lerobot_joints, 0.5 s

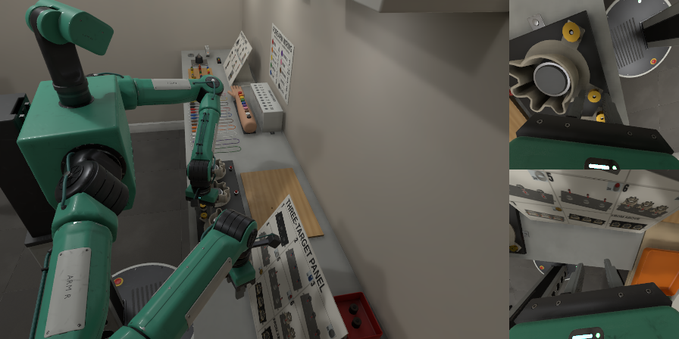R joints 118 98 -121 138 -95 91 -148, 337 -425 197, 0 0 -100, 15 -99 0, 38. L joints 82 13 -116 120 68 -70 -14, 343 -3 27, 0 0 -100, -80 60 0, 33. Torso joints 687. Base. Camera 215 -825 900, 29 73 -62, 94 -34 3
{"right_j1.pos": 118.3, "right_j2.pos": 98.1, "right_j3.pos": -121.3, "right_j4.pos": 137.7, "right_j5.pos": -95.0, "right_j6.pos": 90.7, "right_j7.pos": -147.8, "right_grip.pos": 35, "left_j1.pos": 81.7, "left_j2.pos": 13.3, "left_j3.pos": -116.5, "left_j4.pos": 120.3, "left_j5.pos": 67.7, "left_j6.pos": -70.4, "left_j7.pos": -13.8, "left_grip.pos": 30, "t1.pos": 687.0, "forward.pos": 0.0, "left.pos": 0.0, "turn_left.pos": 0.0}

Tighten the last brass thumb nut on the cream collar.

{"right_j1.pos": 118.1, "right_j2.pos": 98.0, "right_j3.pos": -121.6, "right_j4.pos": 137.7, "right_j5.pos": -95.3, "right_j6.pos": 90.4, "right_j7.pos": -147.7, "right_grip.pos": 35, "left_j1.pos": 87.7, "left_j2.pos": 19.3, "left_j3.pos": -113.4, "left_j4.pos": 127.3, "left_j5.pos": 73.1, "left_j6.pos": -72.4, "left_j7.pos": -14.1, "left_grip.pos": 30, "t1.pos": 689.1, "forward.pos": 0.0, "left.pos": 0.0, "turn_left.pos": 0.0}
